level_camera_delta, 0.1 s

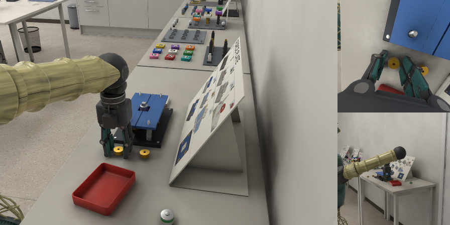R -138 517 699, 1 100 0, 98 -1 -18, 42. Base. Camera 1358, 0 50 87, 100 -1 0

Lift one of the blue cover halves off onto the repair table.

R500495500500500500500 B500500500
